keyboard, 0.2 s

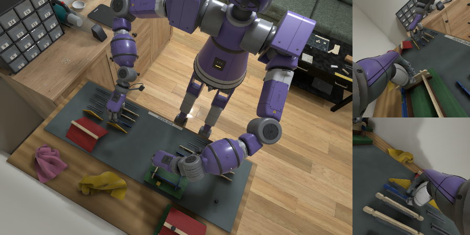R -196 927 474, -10 98 -19, -45 -21 -87, 13, tips 14 33 124, 23 61 126, 7 61 126, -10 41 66. L 26 882 240, -12 99 3, 89 13 -44, 0, tips 15 -40 124, 24 -54 125, 6 -55 125, -10 -43 56. Base. Camera 970, 9 88 46, 99 -11 0

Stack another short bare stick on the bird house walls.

R> a1 f5 s1 x1 L> r1 thumb -1 11 3 index 1 -6 2 middle 0 -5 2
